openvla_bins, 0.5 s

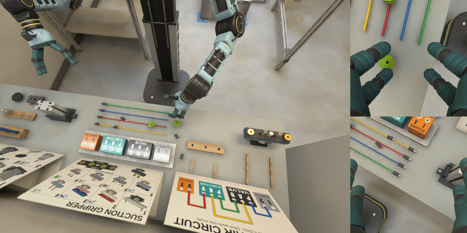R -481 -207 644, 27 84 48, -93 35 -9, 112, tips 19 -66 131, 19 66 131, -19 66 131, -19 -66 131. L -7 -33 749, -40 33 86, -7 -94 33, 40, tips 19 29 131, 19 -28 131, -19 -28 131, -19 28 131. Base. Camera 803, -4 -34 -94

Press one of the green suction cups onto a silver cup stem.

128 128 128 128 128 128 255 128 128 128 128 128 128 128 128 128 128 128 128 61 163 151 106 54 64 95 128 128 128 128 128 128 128 128 128 128 128 128 128 128 128
